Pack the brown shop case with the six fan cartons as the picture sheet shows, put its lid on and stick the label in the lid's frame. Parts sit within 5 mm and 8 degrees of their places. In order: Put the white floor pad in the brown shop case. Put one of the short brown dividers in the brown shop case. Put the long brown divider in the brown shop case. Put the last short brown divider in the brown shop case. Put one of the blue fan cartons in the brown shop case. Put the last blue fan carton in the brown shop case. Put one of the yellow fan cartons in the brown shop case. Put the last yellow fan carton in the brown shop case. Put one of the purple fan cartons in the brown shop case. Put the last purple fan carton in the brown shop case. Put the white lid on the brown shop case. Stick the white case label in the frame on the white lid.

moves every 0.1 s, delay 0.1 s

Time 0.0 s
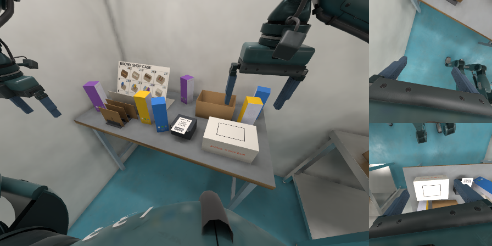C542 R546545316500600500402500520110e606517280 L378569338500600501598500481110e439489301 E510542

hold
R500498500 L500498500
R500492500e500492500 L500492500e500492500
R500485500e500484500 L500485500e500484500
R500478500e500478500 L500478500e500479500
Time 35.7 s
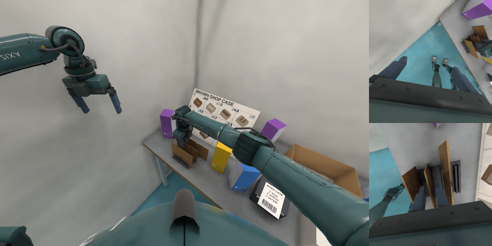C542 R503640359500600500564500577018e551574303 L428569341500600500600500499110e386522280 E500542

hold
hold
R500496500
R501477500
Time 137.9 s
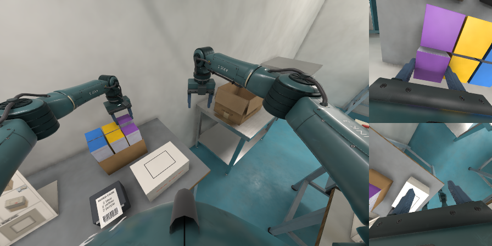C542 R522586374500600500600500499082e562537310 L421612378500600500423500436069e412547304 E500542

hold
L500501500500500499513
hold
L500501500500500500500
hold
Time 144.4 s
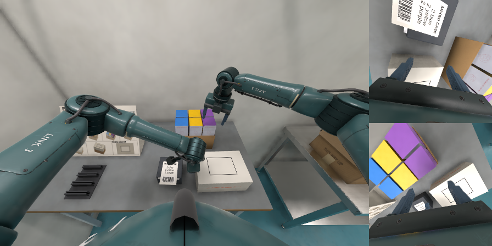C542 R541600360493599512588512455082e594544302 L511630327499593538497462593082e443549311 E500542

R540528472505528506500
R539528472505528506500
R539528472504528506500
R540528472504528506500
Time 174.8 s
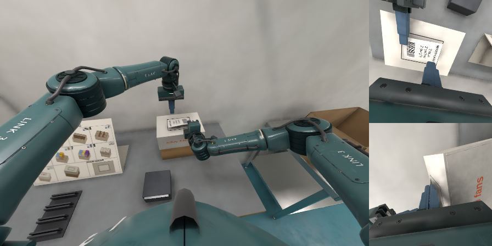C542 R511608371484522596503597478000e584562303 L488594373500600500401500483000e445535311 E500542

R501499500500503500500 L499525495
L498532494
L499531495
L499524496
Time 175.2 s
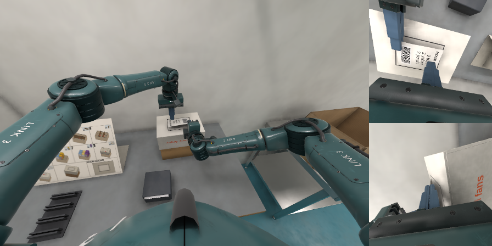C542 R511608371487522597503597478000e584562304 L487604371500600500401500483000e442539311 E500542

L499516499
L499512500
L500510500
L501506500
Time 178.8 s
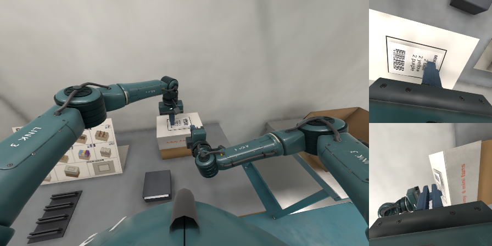C542 R513600352487522597503597478008e590560302 L487611370500600500402501483000e442544312 E500542

L504492500
L513491502
L520494504
L522500504
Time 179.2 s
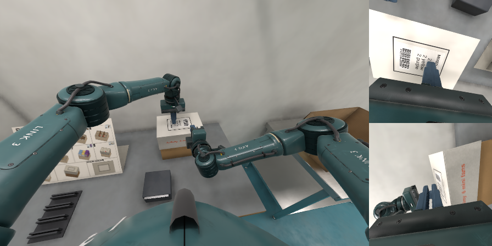C542 R513600352488522597503597478008e590560302 L491609371501600500402501483000e444543312 E500542

L517504503
L510508502
L503510501
L500507500
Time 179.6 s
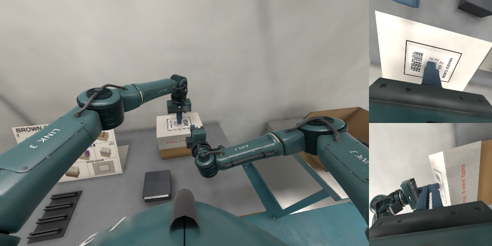C542 R513600352488522597503597478008e590560302 L497611372500600500401500483000e454545311 E500542

R500500500 L499503500500500500540
L499503500500500500540
L499503500500500500540
L502503500500500500540
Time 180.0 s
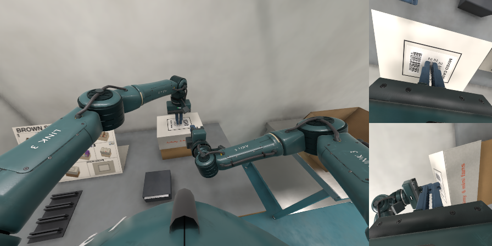C542 R513600352487522597503597478008e590560302 L496611372500600500402500483011e454545311 E500542

L504503500500500500540
L504503500500500500540
L504503500500500500540
L504503500500501500540
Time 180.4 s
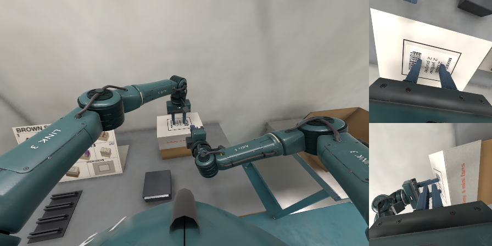C542 R513600352488522597503597478008e590560302 L496611372500600500402500482047e454545311 E500542

L504503499500501499540
L503503499500500499539
hold
hold
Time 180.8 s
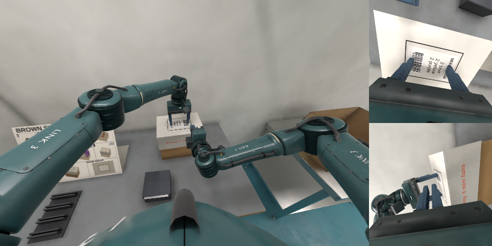C542 R513600352487522597503597478008e590560302 L496611372501600500401501483083e454545311 E500542

hold
hold
hold
hold
R501493495 L499493500
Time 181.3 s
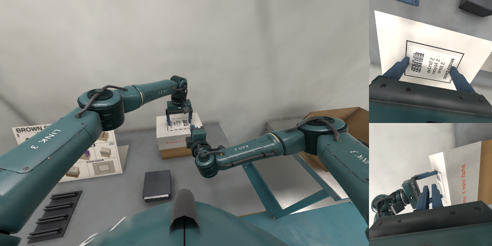C542 R513600352487522597503597478008e590560302 L497611372501600500401501483099e454545311 E500542

R502485489 L499481499
R502481485 L501466495
R502481486500500500540 L502458490
R501480490500500500540e502488502 L502455489e487470499
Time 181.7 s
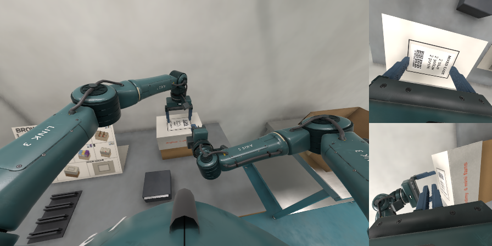C542 R514595348487523597503597478008e591558302 L497604371501600500401501483099e451541311 E500542

R500479495500500500540 L501458490
R500486498500500500540 L501474493
R501495499500500500533 L501491497
L500500500
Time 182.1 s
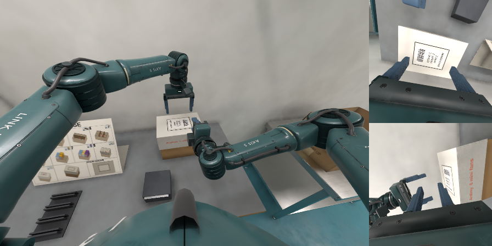C542 R514587345487523597503597477040e592554302 L497588367501600500401501483099e447531311 E500542

hold
L500500500
hold
hold
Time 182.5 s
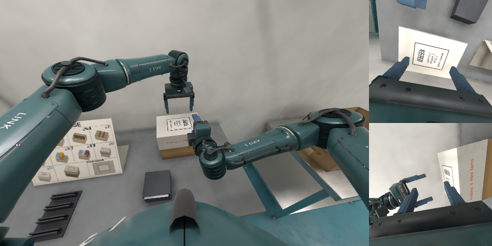C542 R514587345487523597503597477064e593554302 L497587367501600500401501483099e447530311 E500542

R499501500
hold
hold
hold
hold
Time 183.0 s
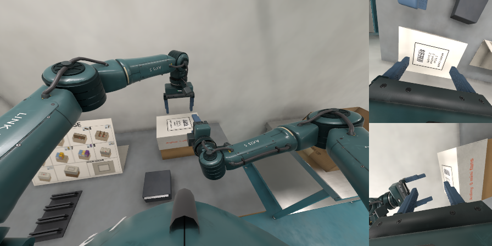C542 R514587345487523597503597477064e592554302 L497588367501600500401501483099e447531311 E500542

hold
hold
hold
hold
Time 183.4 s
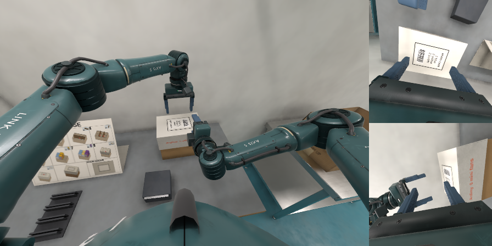C542 R514587345487523597503597477064e592554302 L497588367501600500401501483099e447531311 E500542

hold
hold
hold
hold
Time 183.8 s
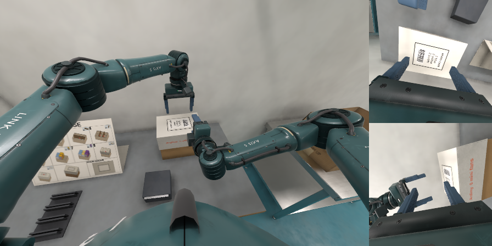C542 R514587345487523597503597477064e592554302 L497588367501600500401501483099e447531311 E500542

done
